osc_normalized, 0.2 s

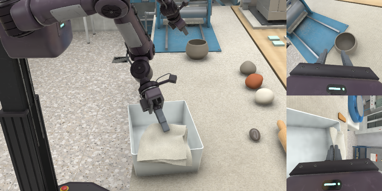R 501 -282 129, 38 -66 -65, 9 -68 73, 3. L 591 600 168, 38 58 -72, 54 -77 -34, 45. Camera 516 -1153 721, -8 88 -48, 100 7 -5

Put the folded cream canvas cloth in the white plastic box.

[0.002, 0.047, -0.077, 0.042, 0.005, 0.000, 0.98, 0.000, 0.000, 0.000, 0.000, 0.000, 0.000, 0.18]
